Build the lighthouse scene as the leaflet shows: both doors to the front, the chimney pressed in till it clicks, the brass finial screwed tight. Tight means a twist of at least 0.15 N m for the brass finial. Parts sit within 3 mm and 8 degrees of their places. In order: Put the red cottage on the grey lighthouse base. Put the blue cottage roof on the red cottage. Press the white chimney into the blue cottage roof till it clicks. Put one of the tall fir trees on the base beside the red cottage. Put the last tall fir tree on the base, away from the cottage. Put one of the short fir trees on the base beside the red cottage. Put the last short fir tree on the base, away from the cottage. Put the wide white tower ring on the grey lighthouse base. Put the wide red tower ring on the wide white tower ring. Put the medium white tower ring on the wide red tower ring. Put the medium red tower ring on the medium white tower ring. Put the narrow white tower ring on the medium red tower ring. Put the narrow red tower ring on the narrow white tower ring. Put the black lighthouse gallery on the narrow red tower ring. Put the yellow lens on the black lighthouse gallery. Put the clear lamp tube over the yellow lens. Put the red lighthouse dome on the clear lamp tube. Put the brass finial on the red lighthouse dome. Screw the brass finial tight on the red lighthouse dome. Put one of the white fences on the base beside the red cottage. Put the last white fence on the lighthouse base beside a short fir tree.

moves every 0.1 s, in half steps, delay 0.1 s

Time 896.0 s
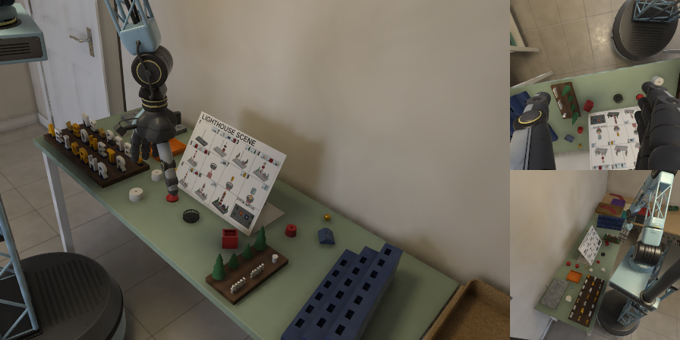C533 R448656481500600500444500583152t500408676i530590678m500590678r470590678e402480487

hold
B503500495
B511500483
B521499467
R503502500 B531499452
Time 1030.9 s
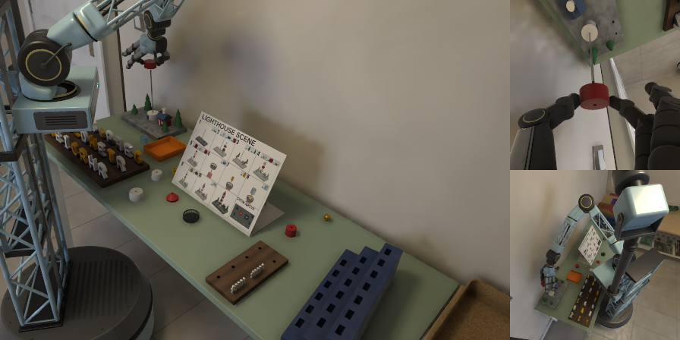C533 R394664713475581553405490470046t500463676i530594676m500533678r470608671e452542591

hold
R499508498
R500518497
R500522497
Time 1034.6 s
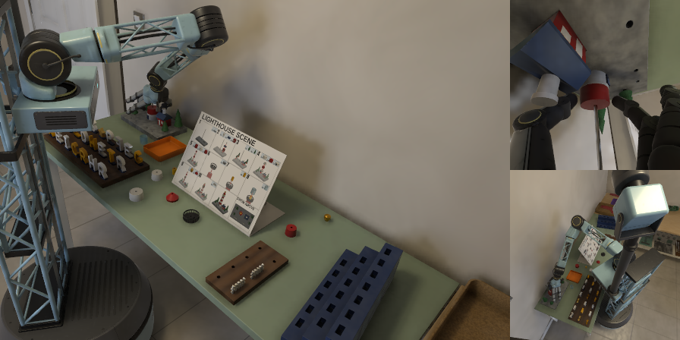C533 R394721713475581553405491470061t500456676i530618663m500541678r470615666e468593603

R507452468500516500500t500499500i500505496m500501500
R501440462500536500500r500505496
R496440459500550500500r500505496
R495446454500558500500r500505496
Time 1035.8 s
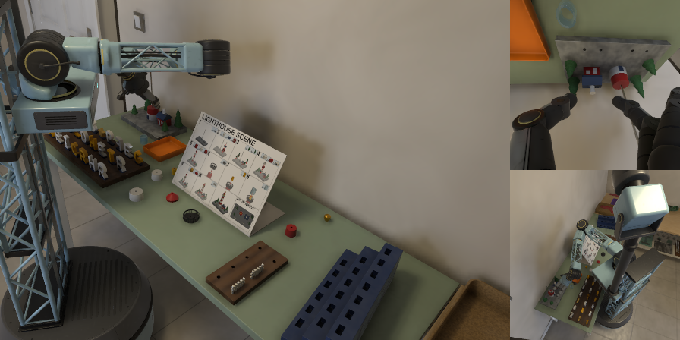C533 R398699679537581546434489574063t500456675i530625657m500542678r470621660e472620595

R518512411497570497500e478514548
R516516409497570497500r500501499e482466555
R514516409497570497500e482446558
R512514407496570498500
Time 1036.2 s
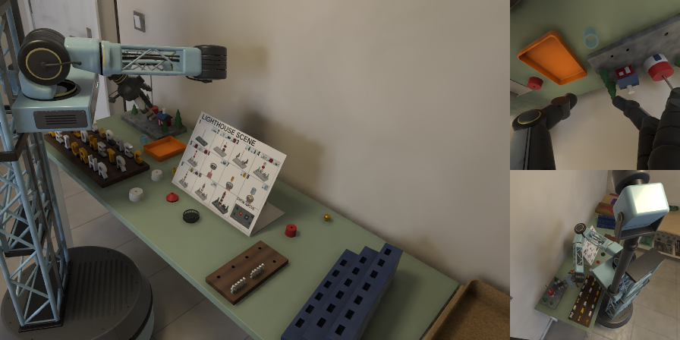C533 R403701660555581522477489597063t500456675i530625657m500542678r470625656e469617603

R511512406496572498500e484444540
R510512404494572500500
R509504410496572498500e482402529
R508508406496572501500e486390517
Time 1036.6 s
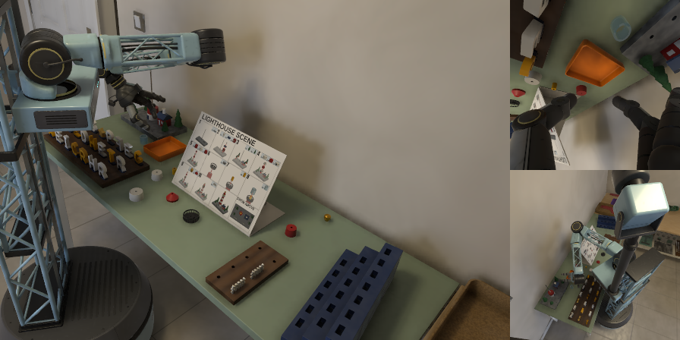C533 R405704640559580492526490596063t500456676i530625657m500542678r470625657e467609607

R510498399497578500500e484370506
R504498398498576501500e497398479
R506504400497574503500e518452445
R504506401497574503500e538490412
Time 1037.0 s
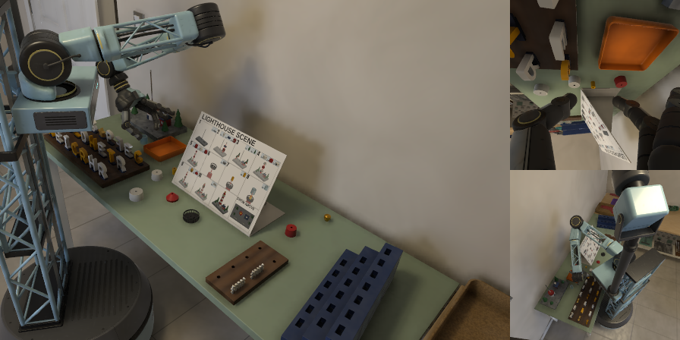C533 R408704619548580465570489570063t500456676i530625657m500542678r470625657e467588604

R504508401500572503500e544510385
R504510401500572503500e542508371
R504514398498572501500e530480376
R506520397498570501500e509438397
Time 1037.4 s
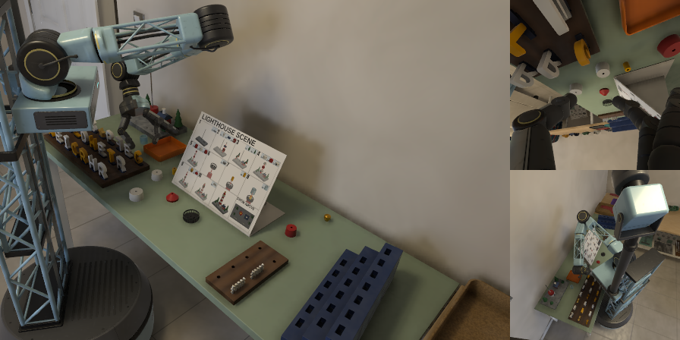C533 R408706598523581446596490526063t500456676i530625657m500542678r470625657e475588579

R507524396498568501500e495408412
R507528398501568502500e490420409
R507536401501566502500e491432410
R508544411503560500500e488450431
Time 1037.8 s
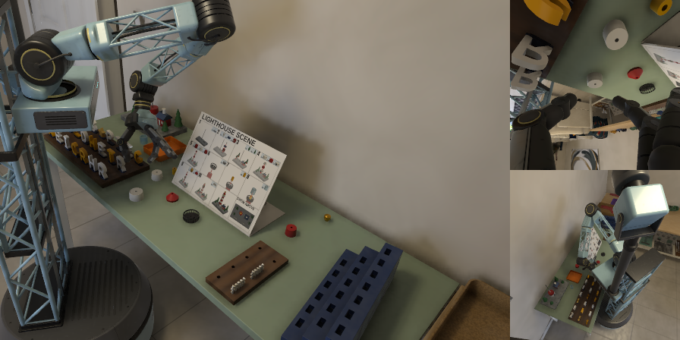C533 R409712576494581441597490477063t500456676i530625657m500542678r470625657e474572561

R507546428502550499500e496482435
R505544451500534500500e505514445
R504540470501518502500
R500526487
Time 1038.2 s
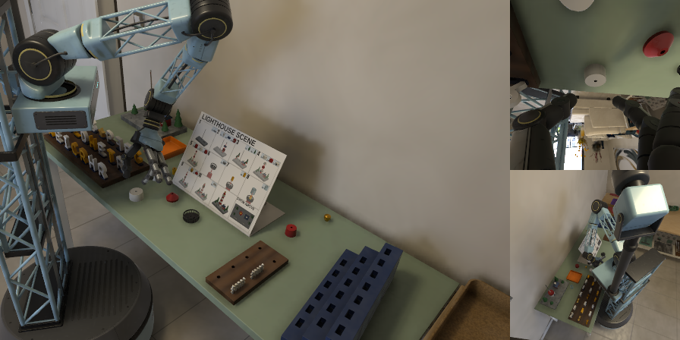C533 R411721563476581446585490448063t500456676i530625657m500542678r470625657e475573550

R500512497502502499500
R502502499
hold
hold
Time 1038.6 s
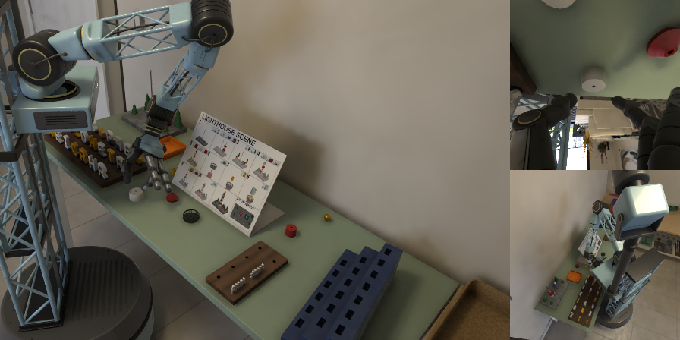C533 R411724562475581447584491447063t500456676i530625657m500542678r470625657e475574549

R498508501
R497522500
R499532498
R502536499e510540505
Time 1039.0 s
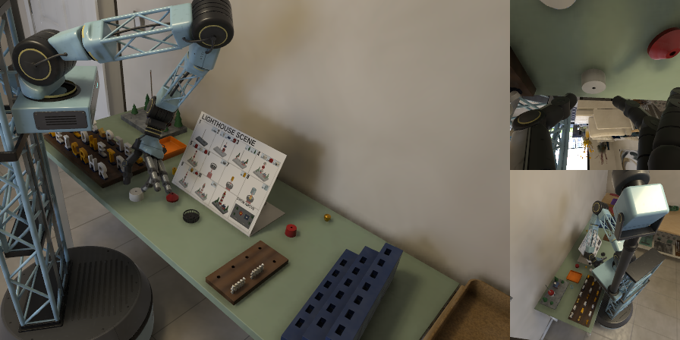C533 R410727562475581447584491447063t500456676i530625657m500542678r470625657e476578551

R503532500t500503500m500497500e508536503
R500526500t500502500i500499500m500496499r500498501e505528509
R501516502t500506500i500496503m500491499r500495505e502516509
R498508501t500502500i500501499m500498500r500501500e501510502
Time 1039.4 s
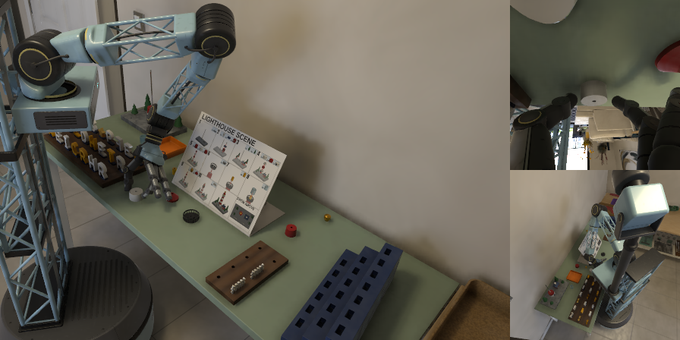C533 R411733562475581447584491447059t500457676i530623658m500539678r470624658e478583552

R500502500t500505500m500497500
Rt500505500m500496501r500502498
hold
Rt500505500m500496500
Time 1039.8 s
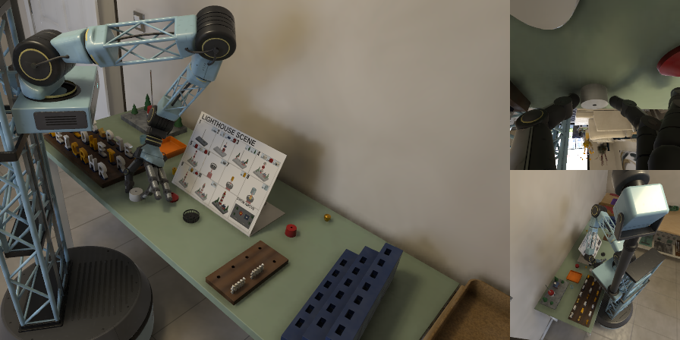C533 R411734562476581447584491447049t500462676i530625657m500534678r470623658e478584552

Rt500505500m500495500
Rt500500501m500495500
Rt500501500i500499501m500496499
R500486503500498500500t500505499i500495504m500491498r500500499
R498466510500494500500t500508498i500493506m500488497r500495504
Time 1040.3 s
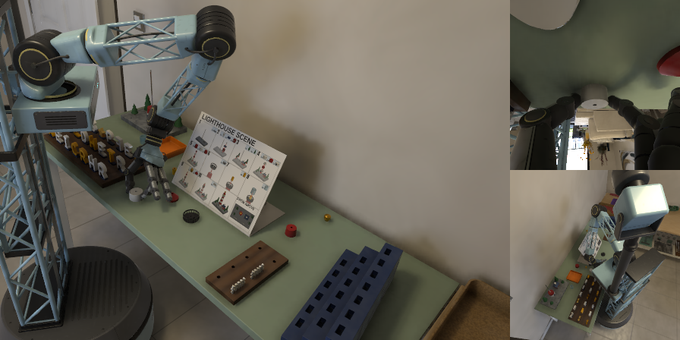C533 R411733562476581447584491447044t500464676i530625657m500531678r470621660e478583552

R496444530500480500500i500493506m500489497r500493506e487456540
R497430555499462498500t500510498i500492506m500488497r500493505e483448581
R497426576497448500500i500492506r500495503e475448617
R495430589498440501500t500509498i500492506r500496503e467452629
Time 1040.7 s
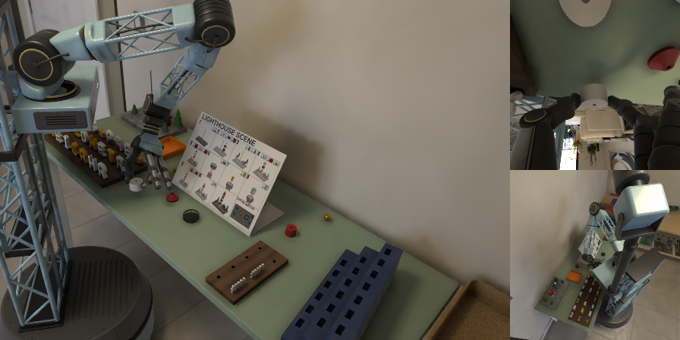C533 R410723568484582445591490459042t500465676i530617663m500530678r470613667e475575560

R493436593498438501500i500492505r500494504e461458626
R494442597497436500500i500492505r500494504e457462625
R494446600497436500500i500492505r500498501e449464621
R491446603498438501500i500492504r500499501e444464607
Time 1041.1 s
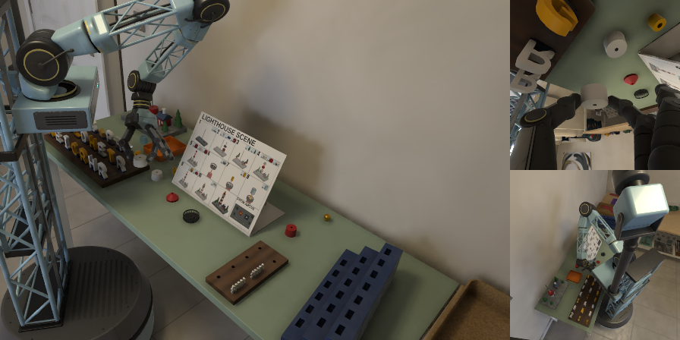C533 R409708590513581443599490508042t500465676i530606671m500530678r470605672e464563592

R490450601500438500500i500494503r500499501e444464594
R492454597500438500500e443468581
R493456599499438498500i500496502r500502499e444468573
R490454599499438498500e445464561
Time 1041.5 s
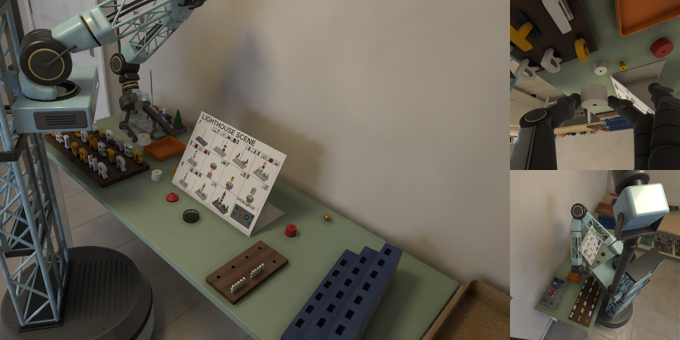C533 R408698611536581454585491551042t500465676i530599674m500530678r470605672e452556609

R486452600502436499500e445462550
R484452598500436500500e449460536
R485452595500436500500i500498501e453458525
R483452594502434499500e459456514
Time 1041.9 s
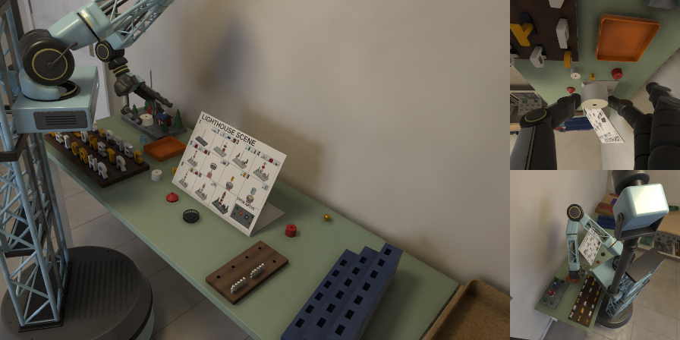C533 R405688633553581475553491584042t500465676i530596676m500530678r470606671e441547617

R484450591503434500500e463452500
R482448589503434500500e470452486
R484448588500434500500e478452474
R487450586500434500500e486454465
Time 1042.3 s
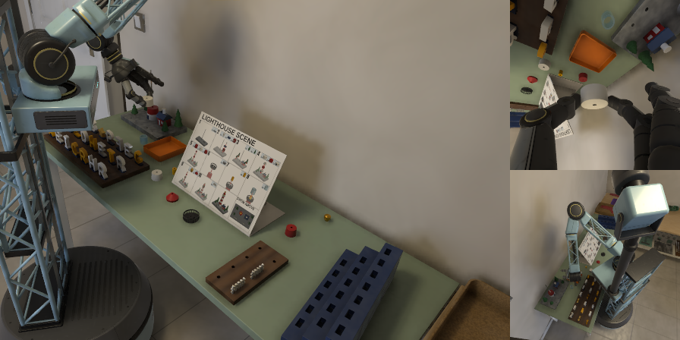C533 R401677653558581503508491599042t500465676i530595677m500530678r470606671e434538615

R491450587503436500500e492454454
R491448587503436500500e498456446
R492446589501436502500e503460436
R494448590501436502500e509466434
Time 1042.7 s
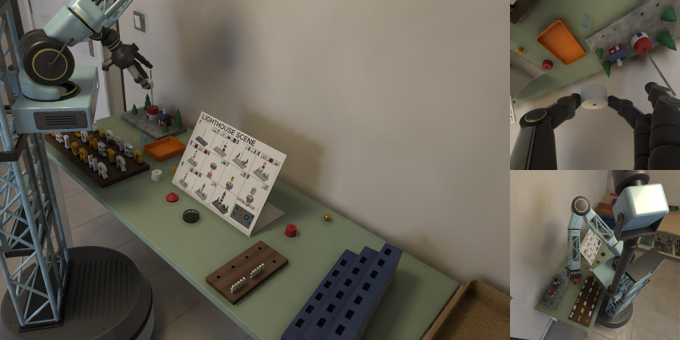C533 R397666672551581528462492592042t500465676i530595677m500530678r470606671e433529605

R495456592503434503500e516480439
R496464596503434503500e522492446
R496476599503432503500e530508461
R496488602501432502500e534522478
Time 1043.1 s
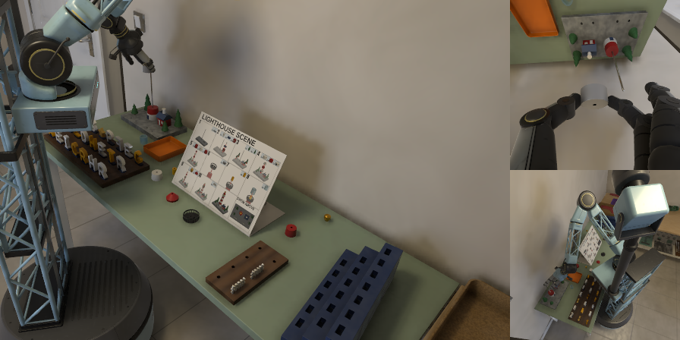C533 R395658692532582548424492565042t500465676i530595677m500530678r470606671e436526596

R498506592501438502500e537534494
R499524578503446503500e535542507
R499532554503462503500
R502536527503478503500
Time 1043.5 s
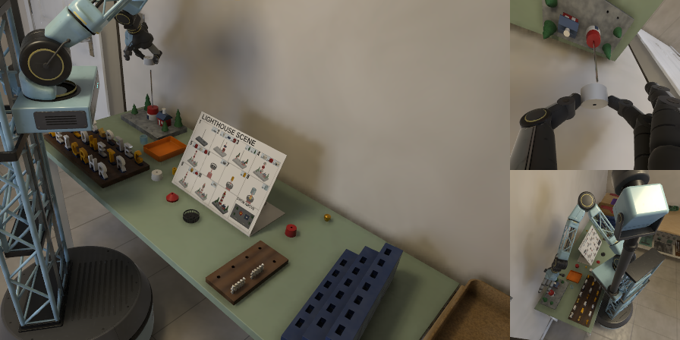C533 R393660711509582557404492528042t500465676i530595677m500530678r470606671e442533598

R501528510503490503500
R503514503
R502504499
hold
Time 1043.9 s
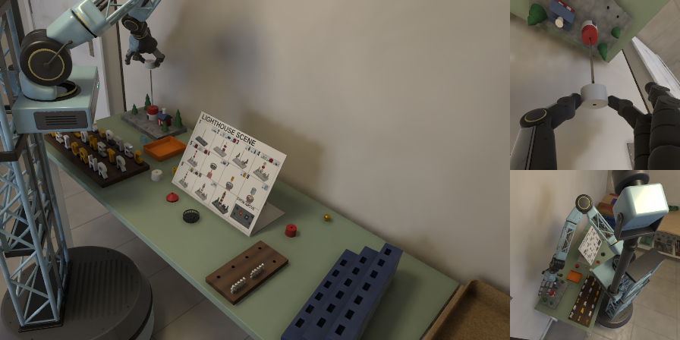C533 R393664713504581558403490521042t500465676i530595677m500530678r470606671e445537599

hold
R502506499
R499514498
R499520498
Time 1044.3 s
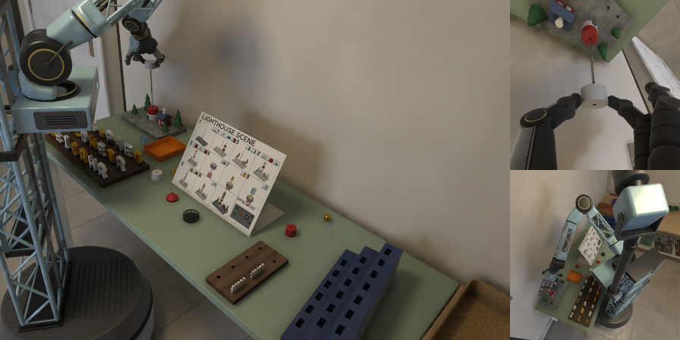C533 R393665713504581558403490521042t500465676i530595677m500530678r470606671e446538599

R499522498
R499530498500500497500
R500538500
R500556500500500500500
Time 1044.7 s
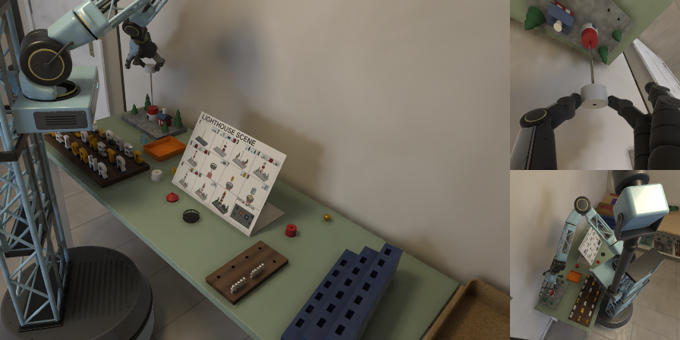C533 R393670713505581558403491521042t500465676i530595677m500530678r470606671e447542602

R502574499
R502588499
R500592500
R502594499
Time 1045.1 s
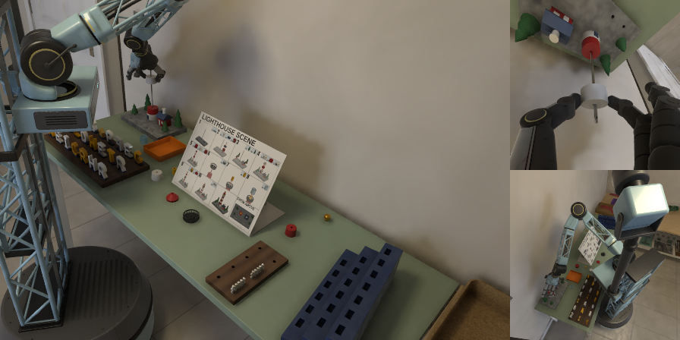C533 R393687713505581558403491521042t500465676i530595677m500530678r470606671e455561609

R500590500
R500584500
R500578500
R502562499
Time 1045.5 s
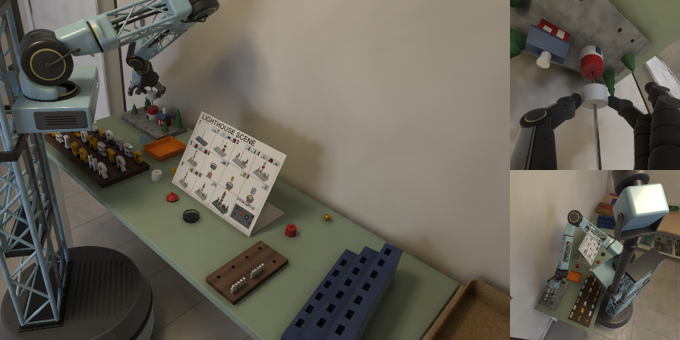C533 R393704713505581558403491521042t500465676i530595677m500530678r470606671e458575613

R500544497
R500524497
R499510498
hold
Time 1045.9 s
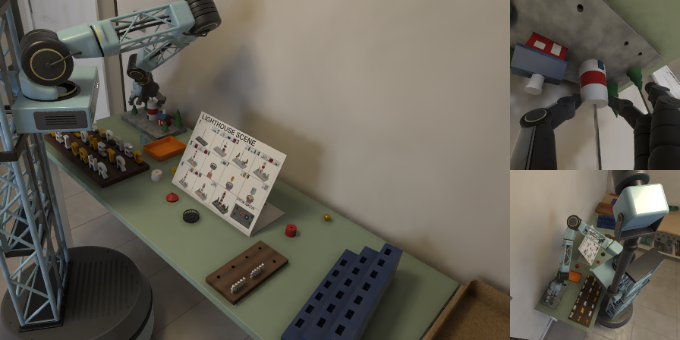C533 R393714713505581558403491521042t500466676i530595677m500531678r470606671e460586615

hold
R500500500
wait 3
R500500500500502500500t500507498m500490497r500501499
R500502500t500503499m500496499r500501500
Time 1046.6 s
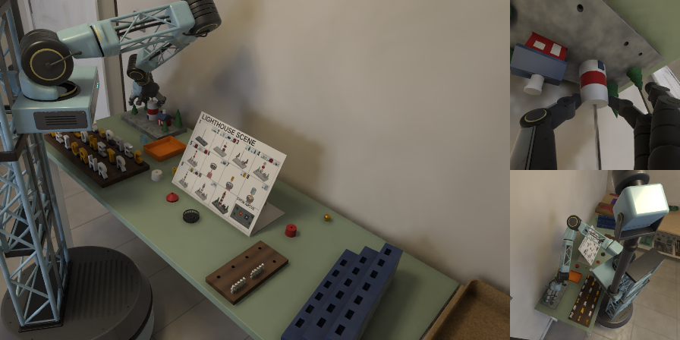C533 R393714713505581558403491521042t500466676i530595677m500531678r470606672e460586615

Rt500499500m500500501
Rm500501500r500501499
Rt500499500
R500500500500498500500t500499500m500500499r500499501
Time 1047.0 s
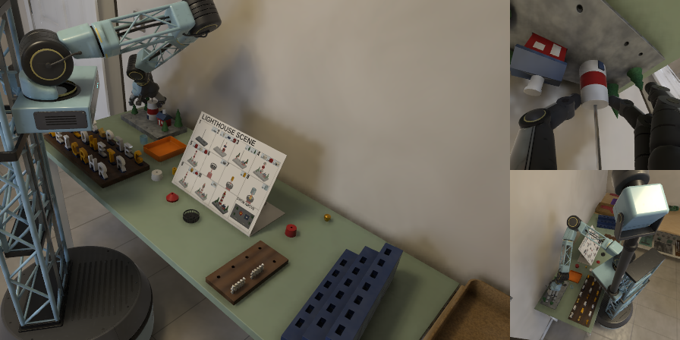C533 R393714713506581558403491522045t500464676i530595677m500533679r470606671e460586615

Rt500497500m500502500r500498502
Rt500493500i500509496m500507500r500505497
Rt500493500i500517491m500508500r500510493
Rt500496500i500521487m500505500r500513490
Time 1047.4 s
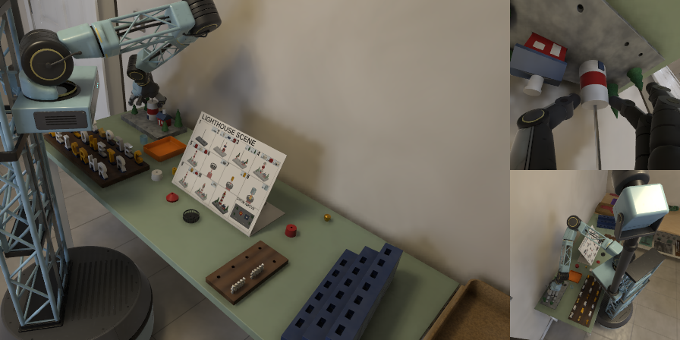C533 R393714713505581558403491521055t500459676i530603673m500538678r470610669e460586615

R500496497t500499500i500517488r500508494
R500482484500502500500i500513489r500505496
R501466470500506500500i500509493r500505496
R508458445500520500500i500506495r500505496
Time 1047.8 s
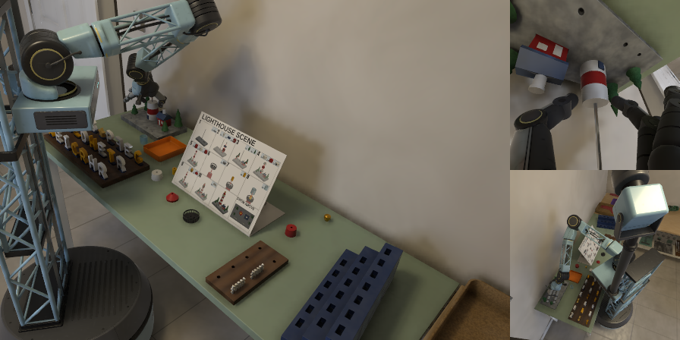C533 R393710710506581558403491523058t500458676i530621660m500540678r470616664e461583613

R517460425500536500500r500505496
R529468411500552500500i500501499r500505496
R536474408499560498500r500505495
R542486408499564498500r500504496
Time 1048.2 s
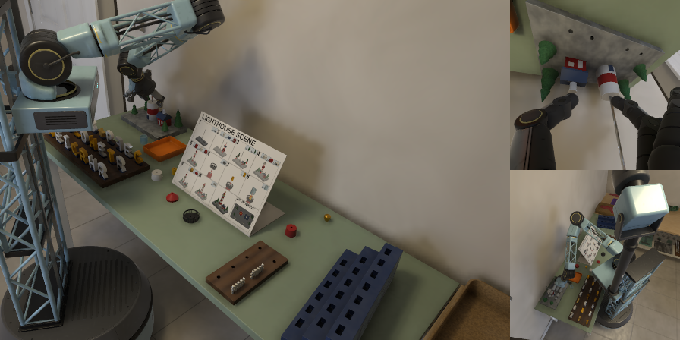C533 R398704695521581554413490549058t500458676i530624657m500540678r470621661e464581607

R546494413499566498500r500504496
R553504414497568500500r500503497e509532495
R557508416496568498500e514536488
R558514418496566498500e515536484
